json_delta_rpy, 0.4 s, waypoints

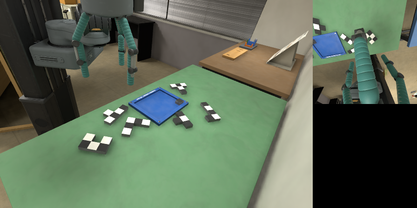R 333 -319 283, 0 0 -100, -13 -99 0, 115. Base. Camera 441 -696 478, 3 80 -60, 99 4 9

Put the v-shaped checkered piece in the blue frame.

{"arm": {"position": {"x": 7.2, "y": 34.8, "z": -84.6}, "rotation": {"roll": 0.2, "pitch": 0.1, "yaw": -35.4}, "grip": 0.48}, "base": {"forward": -0.1, "left": -0.1, "turn_left": 0.0}}
